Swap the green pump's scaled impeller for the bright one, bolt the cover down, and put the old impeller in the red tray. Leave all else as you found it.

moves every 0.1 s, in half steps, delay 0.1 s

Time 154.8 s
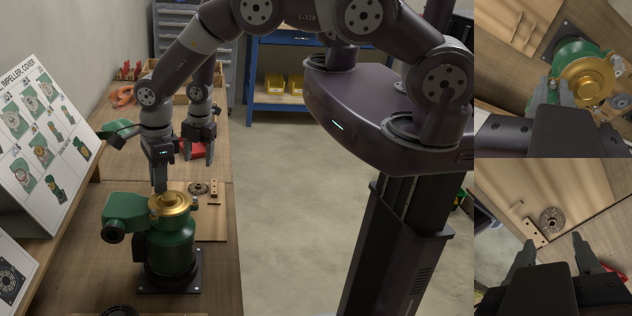C530 R479661515500600500406500535060e496536512 L462635441500600500544500410016e511531428

L504498499500494500500
L504490499500458500500
L504480499500420500500
L503474495500400500500
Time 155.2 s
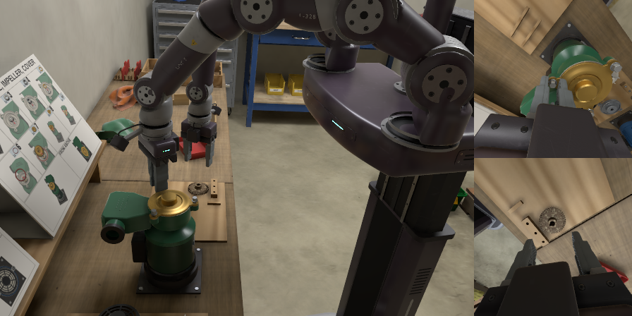C530 R479661515500600500406500535060e496536512 L462633441500600500570500429016e512529428

L503476491500394500500
L503482484500390500500
L504490480499392498500
L505494475499392498500
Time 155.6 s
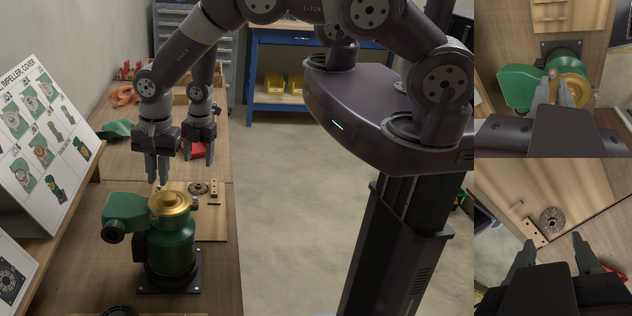C530 R479661515500600500406500535060e496536512 L462629439500600500600500503016e512526426

L504496473500392500500
L504498473498392501500
L505498475499392498500
L505498475500394500500
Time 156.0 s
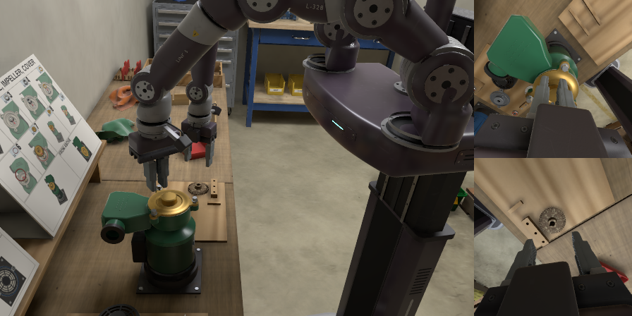C530 R479661515500600500406500535060e496536512 L462629434500600500572500569016e512525423

L504498473500392500500
L504498473500392500500
L505498475499394498500
L505498475499394498500
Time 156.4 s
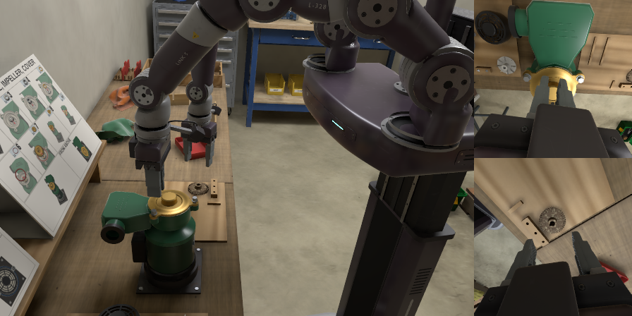C530 R479661515500600500406500535060e496536512 L463629428500600500487500599016e512524419

L505498475498392501500
L505498475498392501500
L504500473500394500500
L504500473500392500500
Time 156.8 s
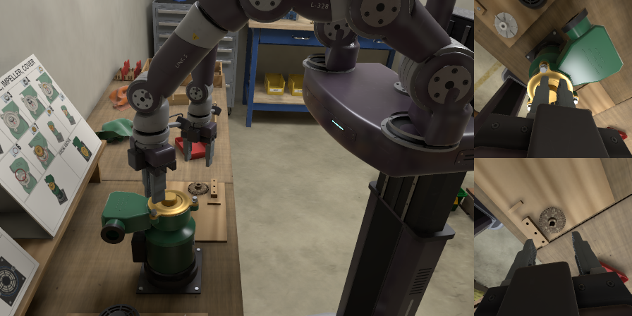C530 R479661515500600500406500535060e496536512 L463629423500600500425500566016e512523417

L503502476500392500500
L503508478498392501500
L503512482498392501500
L503516491500396500500
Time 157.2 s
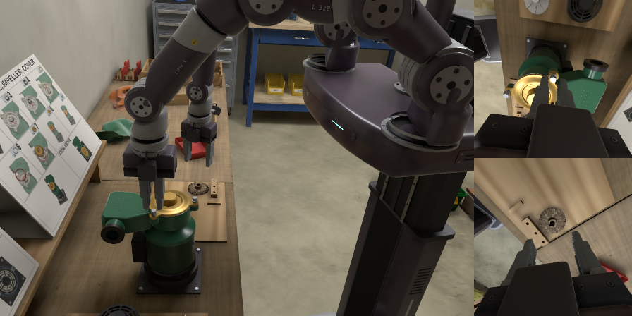C530 R479661515500600500406500535060e496536512 L463631418500600500401500488016e512524414

L503518497500408500500
L504512499498442501500
hold
hold
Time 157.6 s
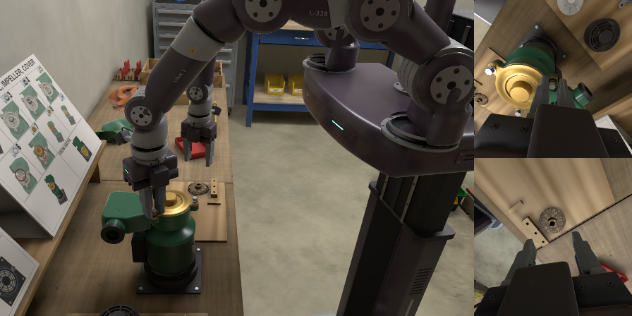C530 R479661515500600500406500535060e496536512 L463634417500600500422500438016e511526414

hold
L502498499501500502484
hold
hold
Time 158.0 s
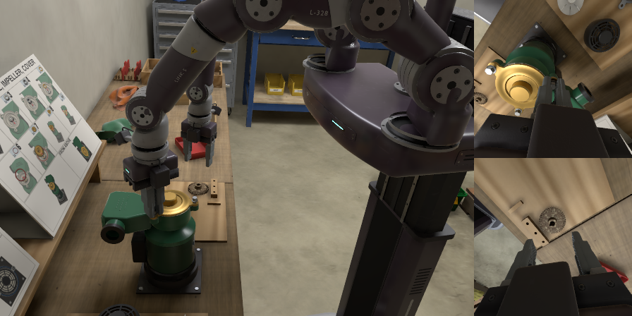C530 R479661515500600500406500535060e496536512 L463634418500600500422500438009e511526414

hold
L502498499500526500500
L502498499500572500500
L502498499502602499500
L502498499502610499500
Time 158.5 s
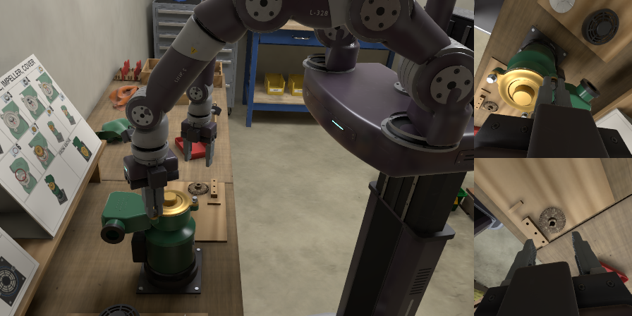C530 R479661515500600500406500535060e496536512 L463634418500600500405500470009e511526414

L502498499500610500500
L504498499500610500500
L504498499502610499500
L504498499502610499500
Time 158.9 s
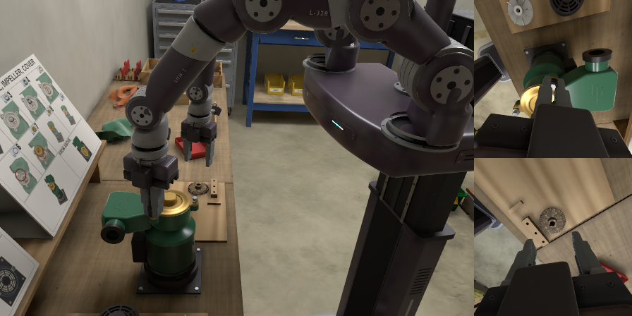C530 R479661515500600500406500535060e496536512 L463634418500600500410500543009e511526414

L504498499502610499500
L504498499500612500500
L504498499500612500500
L504498499502610499500
